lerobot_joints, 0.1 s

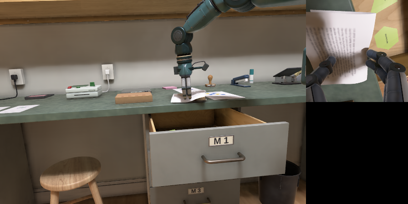R joints -17 -27 65 56 -6 61 -116, 519 333 218, 4 -8 -100, -95 29 -6, 49, tips 0 -42 122, 10 22 124, -10 21 123. Torso joints 656. Camera -228 532 336, 98 -8 -18, -9 -99 -5
{"j1.pos": -17.4, "j2.pos": -26.8, "j3.pos": 65.2, "j4.pos": 55.8, "j5.pos": -5.5, "j6.pos": 60.7, "j7.pos": -115.7, "grip.pos": 47, "thumb_x.pos": 0.0, "thumb_y.pos": -42.4, "thumb_z.pos": 122.3, "index_x.pos": 9.7, "index_y.pos": 21.9, "index_z.pos": 123.5, "middle_x.pos": -9.7, "middle_y.pos": 20.7, "middle_z.pos": 123.4, "t1.pos": 656.3}

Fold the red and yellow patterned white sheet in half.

{"j1.pos": -17.3, "j2.pos": -27.1, "j3.pos": 65.3, "j4.pos": 56.1, "j5.pos": -5.9, "j6.pos": 60.1, "j7.pos": -115.6, "grip.pos": 47, "thumb_x.pos": 0.0, "thumb_y.pos": -43.1, "thumb_z.pos": 122.2, "index_x.pos": 9.7, "index_y.pos": 22.0, "index_z.pos": 123.5, "middle_x.pos": -9.7, "middle_y.pos": 20.8, "middle_z.pos": 123.4, "t1.pos": 656.3}
